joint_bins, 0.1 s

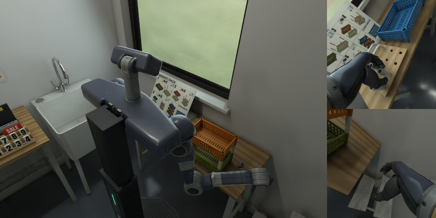R joints 51 19 4 91 29 -87 -51, 402 -480 132, 0 0 -100, 100 0 0, 76, tips 15 1 125, 24 92 126, 6 92 125, -10 40 66, -21 39 59. L joints 89 29 -50 76 58 -86 -75, 379 460 81, 0 0 -100, -82 57 1, 31, tips 15 -24 124, 24 -70 126, 6 -70 125, -10 -40 66, -21 -39 59. Torso joints 649. Base. Camera -365 -600 1138, 54 58 -62, 72 -70 -3

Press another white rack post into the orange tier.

128 128 128 128 128 128 128 200 128 128 128 128 128 128 128 128 128 128 128 128 128 128 128 128 128 128 128 128 128 128 44 128 124 128 128 130 128 128 132 128 128 128 128 128 128 128 128 128 128 128
